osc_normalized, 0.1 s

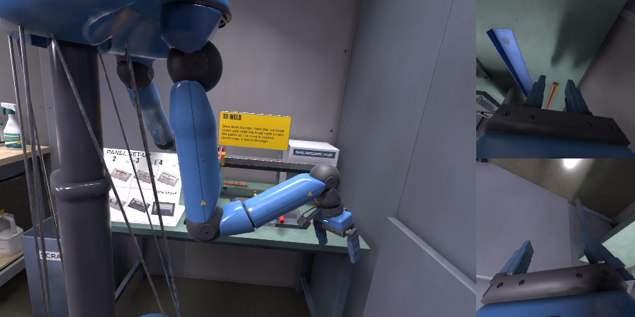R 442 -413 134, 31 -17 -94, 12 98 -14, 94. L 541 546 65, 29 -28 -91, 68 73 -1, 40. Base. Camera -176 -703 528, 60 76 -25, 79 -61 8

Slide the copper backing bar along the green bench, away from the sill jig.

[0.000, 0.000, 0.000, 0.000, 0.000, 0.000, -1.00, 0.074, -0.060, 0.000, 0.000, 0.000, 0.000, 0.15, 0.000, 0.000, 0.000]
